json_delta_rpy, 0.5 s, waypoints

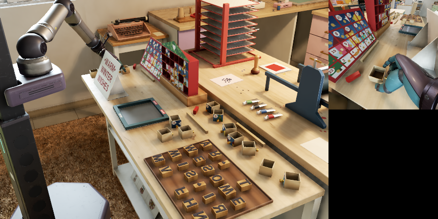R 635 218 33, 55 -11 -83, -20 -98 0, 38, tips 15 11 125, 15 83 126, 6 43 74, -10 40 66, -21 39 60. Base. Camera -401 -1379 788, 57 67 -49, 75 -66 -3

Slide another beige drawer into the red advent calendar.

{"arm": {"position": {"x": 0.0, "y": 0.2, "z": 0.3}, "rotation": {"roll": -0.1, "pitch": 0.4, "yaw": 0.4}, "grip": 0.28, "thumb": {"thumb_x": 0.0, "thumb_y": 6.4, "thumb_z": 0.0}, "index": {"index_x": 0.0, "index_y": -9.5, "index_z": 0.0}, "middle": {"middle_x": 0.0, "middle_y": -0.1, "middle_z": 0.0}, "ring": {"ring_x": -0.1, "ring_y": 0.4, "ring_z": -0.9}, "little": {"little_x": 0.2, "little_y": 0.0, "little_z": 0.1}}, "base": {"forward": -0.2, "left": -0.4, "turn_left": 0.0}}
